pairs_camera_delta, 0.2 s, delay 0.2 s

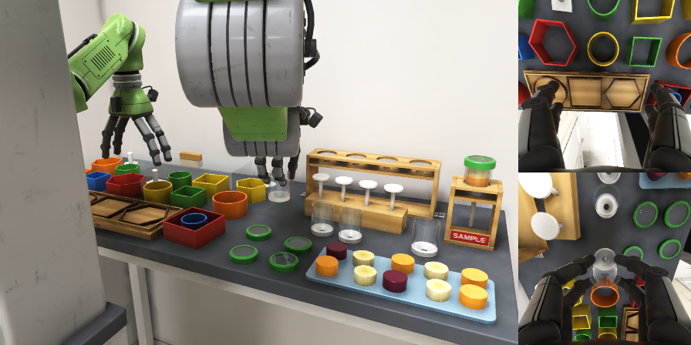R 41 6 869, 2 95 32, -45 29 -84, 26, tips 19 -20 147, 18 21 146, -18 21 147, -18 -20 146. L -277 -40 942, 2 95 31, 90 12 -43, 126, tips 18 74 147, 18 -74 147, -18 -74 147, -18 74 147. Base. Camera 387, -2 -95 -31

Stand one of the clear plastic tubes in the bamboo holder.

R: position x=+18 y=-82 z=-2 rotation rx=-0.3 ry=+0.0 rz=+0.0 grip=-16 thumb thumb_x=+0 thumb_y=+12 thumb_z=-4 index index_x=+0 index_y=-17 index_z=-6 middle middle_x=+0 middle_y=-17 middle_z=-6 ring ring_x=+0 ring_y=+16 ring_z=-6 | L: rotation rx=+0.1 ry=+0.0 rz=+0.0 | base forward=+0 left=+0 turn_left=+0.0
